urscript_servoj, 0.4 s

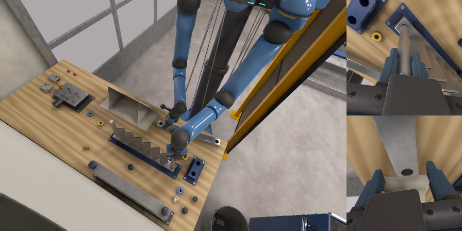R joints -29 -3 89 -19 -92 -71, 386 -131 872, 7 -34 -94, 98 18 0, 74. L joints -17 39 61 0 -99 51, 630 47 1039, 0 0 -100, 56 -83 0, 24. Torso joints 843. Base. Camera 925 110 1884, -51 -19 -84, -47 88 9
servoj([-0.5011, -0.0524, 1.5502, -0.3336, -1.6050, -1.2476]) # right
rq_move(55) # right
servoj([-0.2963, 0.6752, 1.0634, 0.0024, -1.7363, 0.8876]) # left
rq_move(190) # left
set_torso([0.843])
set_base([0.000, 0.000, 0.0000])

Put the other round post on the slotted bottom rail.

servoj([-0.2956, 0.6744, 1.0184, 0.0025, -1.6909, 0.8868]) # left
rq_move(229) # left
set_base([0.000, 0.000, -0.0003])
